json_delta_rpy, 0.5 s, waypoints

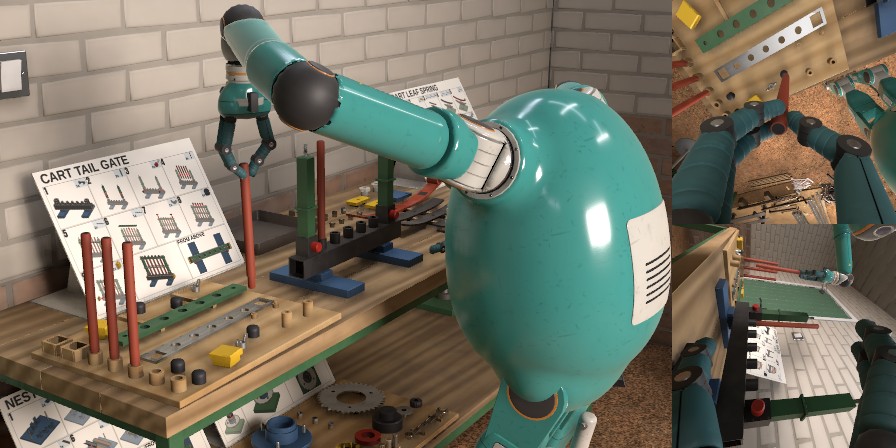R 286 -174 961, 23 95 21, -23 -16 96, 126, tips 0 -75 146, 12 74 147, -12 74 147. L 357 376 1161, 0 1 -100, -43 -90 -1, 2, tips 0 10 144, 12 -7 145, -12 -11 146. Base. Camera -721 1568 1523, 58 -77 -28, -80 -60 -1

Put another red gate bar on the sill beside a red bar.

{"right": {"position": {"x": 0.5, "y": 0.1, "z": 0.4}, "thumb": {"thumb_x": 0.0, "thumb_y": 0.1, "thumb_z": 0.0}, "index": {"index_x": 0.0, "index_y": -0.1, "index_z": 0.0}, "middle": {"middle_x": 0.0, "middle_y": -0.1, "middle_z": 0.0}}, "left": {"position": {"x": 18.7, "y": -201.1, "z": 29.7}, "rotation": {"roll": 2.0, "pitch": -1.4, "yaw": -29.6}, "grip": 0.00, "thumb": {"thumb_x": 0.0, "thumb_y": -18.5, "thumb_z": -9.8}, "index": {"index_x": 0.0, "index_y": 11.0, "index_z": -5.0}, "middle": {"middle_x": 0.0, "middle_y": 16.0, "middle_z": -7.0}}}
